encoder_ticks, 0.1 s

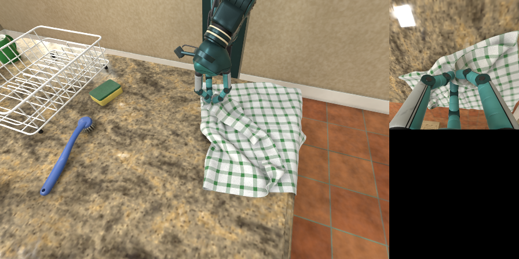R joints -21 37 101 -34 -103 -140, 571 128 91, 12 4 -99, -82 57 -8, 5, tips 0 -6 152, 11 6 152, -12 7 151. Torso joints 675. Camera 988 247 498, -57 -24 -79, -34 94 -4
1803,2472,3194,1666,875,453,5,0,-6,152,11,6,152,-12,7,151,675

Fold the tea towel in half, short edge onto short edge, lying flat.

1770,2459,3312,1671,848,401,30,0,21,132,-24,-14,122,20,-11,124,675
